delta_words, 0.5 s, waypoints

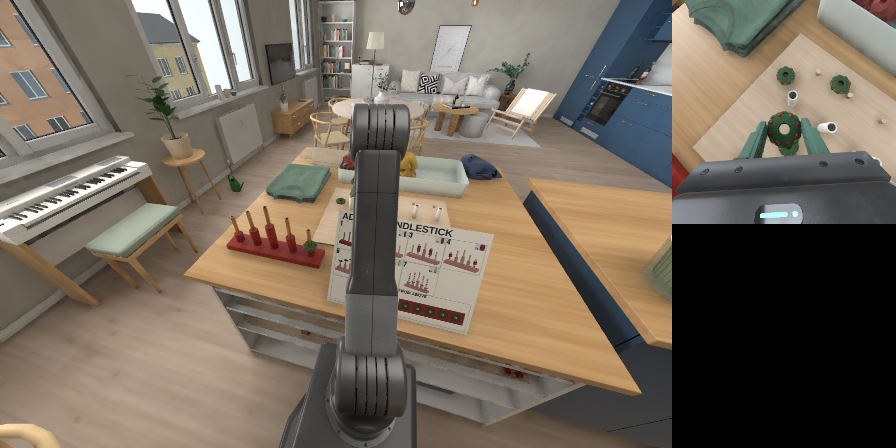R 94 517 823, -27 86 43, 85 0 53, 48. Base. Head 15 40. Camera 666, 0 65 76, 100 0 0

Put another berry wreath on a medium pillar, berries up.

R left 139 up 46 near 122 ccw 7 close 8 B500500500 E499500
